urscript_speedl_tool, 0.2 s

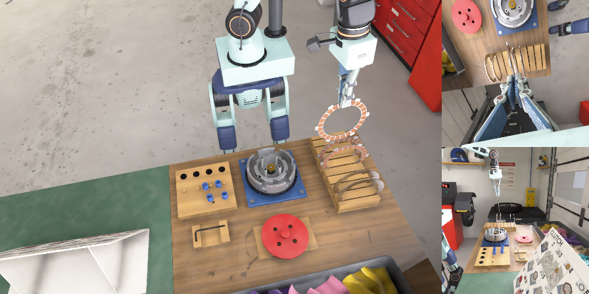R 242 579 591, 6 100 -7, -20 8 98, 2. Base. Camera 903, -10 77 62, 99 13 0

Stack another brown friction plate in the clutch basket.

speedl(in_tool([0.185, -0.154, 0.054, 0.60, -0.36, -0.43]), a=5)
rq_move(254)
set_base([0.000, 0.000, 0.00])
